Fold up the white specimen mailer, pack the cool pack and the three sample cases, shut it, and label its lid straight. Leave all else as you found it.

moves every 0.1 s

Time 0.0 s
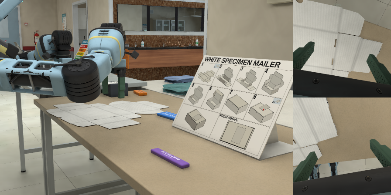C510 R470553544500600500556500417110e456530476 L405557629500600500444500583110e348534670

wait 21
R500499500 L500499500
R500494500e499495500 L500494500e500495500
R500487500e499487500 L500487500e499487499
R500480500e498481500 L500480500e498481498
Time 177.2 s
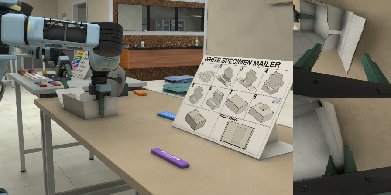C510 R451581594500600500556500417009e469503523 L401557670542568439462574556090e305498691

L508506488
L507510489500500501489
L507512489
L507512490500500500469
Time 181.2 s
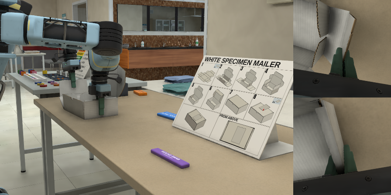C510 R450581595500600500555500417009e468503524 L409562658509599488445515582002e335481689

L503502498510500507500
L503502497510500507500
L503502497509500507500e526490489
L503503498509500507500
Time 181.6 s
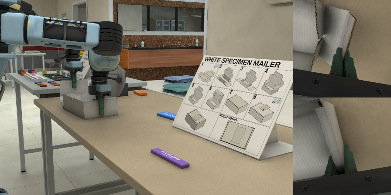C510 R450581595500600500555500417009e469503524 L409562657500600502444499583002e346477685

L502503498507500505500
L502502498504499504500
L501502499502499502500
L501502500
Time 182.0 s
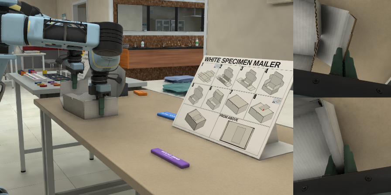C510 R450581595500600500555500417009e469503524 L410563657493599512445486582002e352475682

hold
hold
L500501501499500501523
L499501503499500501540
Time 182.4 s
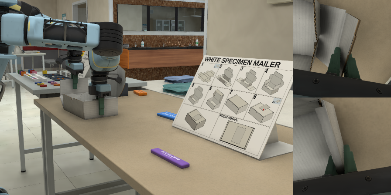C510 R450581595500600500555500417009e469503524 L410563657493599512445486582016e352476683

L497498506500499501540
L496494507500499500536
L496490505497500498500
L496488504494501496500
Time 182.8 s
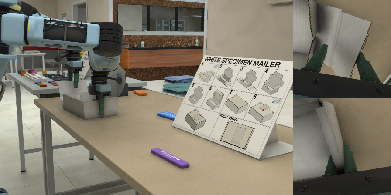C510 R451581595500600500555500417009e469503524 L408559660495599509444490582060e348475684

L495486505492500495500
L494485506489500493500
L494488508488500492500
L493493510488500492500
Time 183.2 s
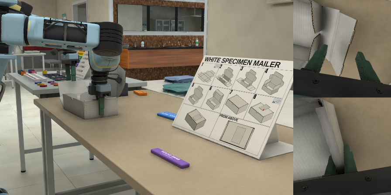C510 R450581595500600500555500417009e469503524 L405554663506600493444509583060e333476689

L492498511488500493500
L492501513488500493500
L492502514488500492500
L491501515488500492500
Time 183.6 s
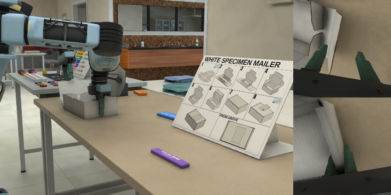C510 R450581595500600500555500417009e469503524 L401554668518595475447531579060e319483692

L491502514488500493500
L493504513488500492500
L493507512488500492500
L493509511489500493500
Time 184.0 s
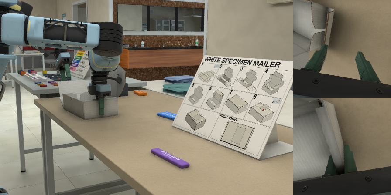C510 R450581595500600500555500417009e469503524 L397556674529586458452551572060e308490692

L495509508491500494500
L498506506493500496500
L499503503
hold
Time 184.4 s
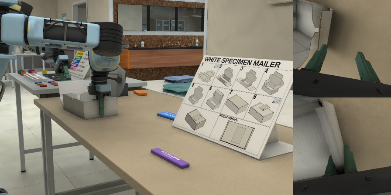C510 R450581595500600500555500417009e469503524 L396558676533581451455559567060e305493691

L501501500500500500500
Le501496500
hold
hold
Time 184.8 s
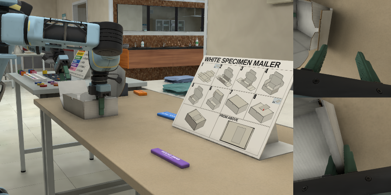C510 R451581595500600500555500417009e469503524 L396558676533581451455559567060e305492691

L501506498498500499500
L503511496497500498500
L506515492
L508516488
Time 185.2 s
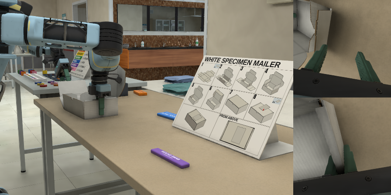C510 R450581595500600500555500417009e469503524 L398563673534579449456562565060e306494692

L511515483
L513510481
L513501484
L510494488
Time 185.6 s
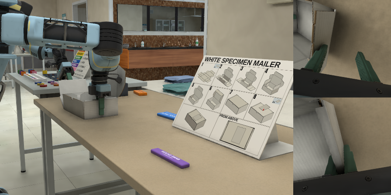C510 R451581595500600500555500417009e469503524 L403565666534579449456561565059e312495692

L509491488e507493501
L509491486e507492501
L510492484e508495500
L511492483e510496500
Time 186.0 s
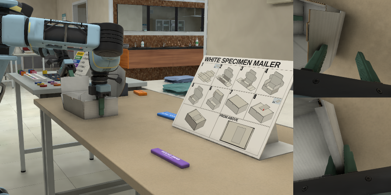C510 R450582595500600500555500417009e469504523 L407561660535579449456561566059e315493692

L511495484e511496500
L510497484e512497500
L512496484e512496499
L511500484e513498499
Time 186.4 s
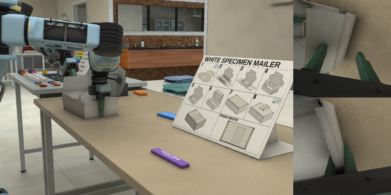C510 R450582595500600500555500417009e469504524 L412560653534579449456561566059e321491692

L511502484e514498499
L509504484e514500499
L509503486e512499499
L509505487e513500498
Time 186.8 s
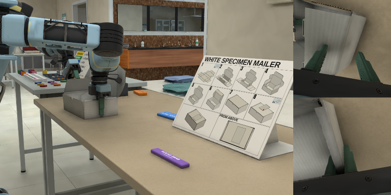C510 R450582595500600500555500417009e469504524 L416561646534579449456561565060e327491692

L508507489e512501498
L508507490e512501498
L506510491e511503499
L506509491
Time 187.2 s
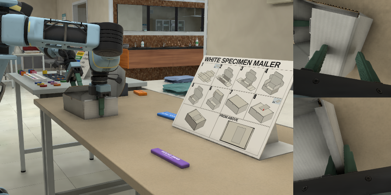C510 R450582595500600500555500417009e469504524 L419565642534579449456562565059e332491691

L505509493502500501500
L503509496505500503503
L501509498507500505503
L501508499508500505491
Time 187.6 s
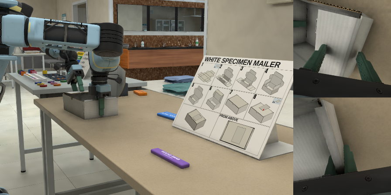C510 R450582595500600500555500417009e469504524 L420568640531584455453554570063e337490690

L500507500509500506500
L500507501509500507488
L499507502509500507500
L499507502509500506500e514496494
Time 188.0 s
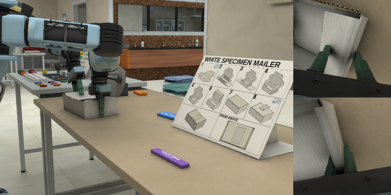C510 R450582595500600500555500417009e469504524 L420570641522592467449540576048e345484687

L500504501506500503500e508501497
hold
hold
hold
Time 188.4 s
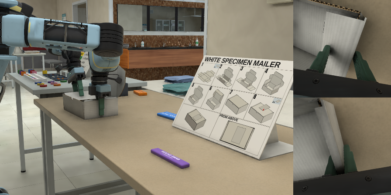C510 R450582595500600500555500417009e469504524 L420571641521593470448536577049e346484687

L501501500
L501502500501500501495
L501505499504500503500
L501507499507500505495
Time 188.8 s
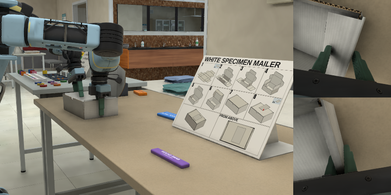C510 R450582595500600500555500417009e469504524 L420572641518595474447532579041e348484686

L500508500508500505497
L500508501507500505495e514500493
L499508503507500505495e511502495
L500507502506500504494
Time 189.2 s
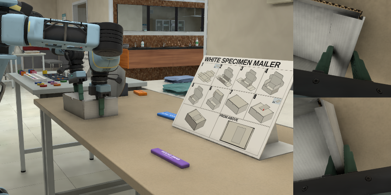C510 R451582595500600500555500417009e469503524 L419575641511598485445519582037e355482683

L499508502506500504495
L499506503506500503491e509501495
L499506502506500503500e509503495
L500505501505500503494e510501494
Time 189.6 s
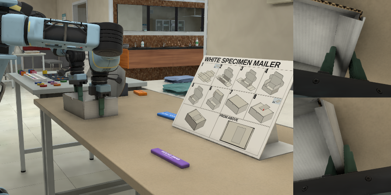C510 R451582595500600500555500417009e469504524 L419577642505600494445508583023e359483680

L499506502504500504500
L499506502504500503490
L499507503504500503490
L498508504503500503490
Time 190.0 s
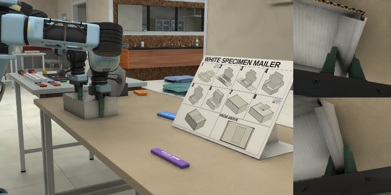C510 R451582595500600500555500417009e469503524 L419577642502600498445503583022e362482678

L497508505
Le501507501
hold
hold
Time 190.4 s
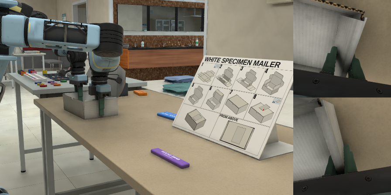C510 R451582595500600500555500417009e469504524 L419577642502600498445503583022e361483679

hold
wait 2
L497506505500500501500
L497504505498500499500
L498502504497500498490
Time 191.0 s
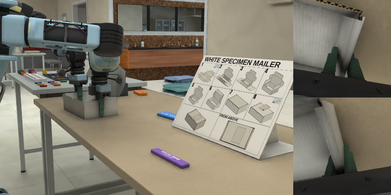C510 R450582595500600500555500417009e469504524 L418577643504600495445507583019e359484680

L499501503496500498491
L499500502496500498492
L500500501497500498493
L500500501498500499493
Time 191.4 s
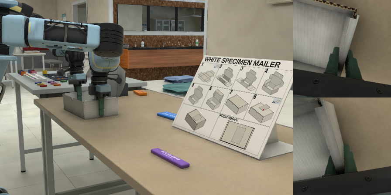C510 R450582595500600500555500417009e469504524 L418577643507599490445512583014e356485683

L500500501498500499493
hold
hold
L500501501501500501500
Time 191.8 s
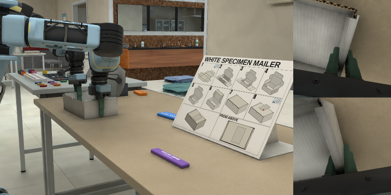C510 R450582595500600500555500417009e469504524 L418577643507599490445512583013e356485682

L500501501504500503500
L500501501506500504500
L500501501507500505500
L500502500504500503495
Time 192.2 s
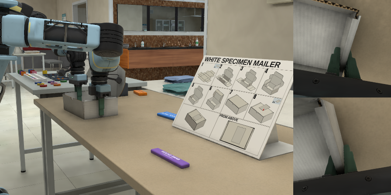C510 R450582595500600500555500417009e469504524 L418577644501600499445501583009e361483679

L501501500501500500495
hold
hold
L501501500500500500500
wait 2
L501502500500500500506
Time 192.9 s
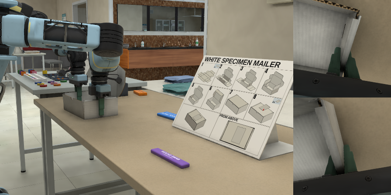C510 R450582595500600500555500417009e469504524 L418577644500600500445500583009e361483679

L501503500
L501506500
L501509500
L501512500
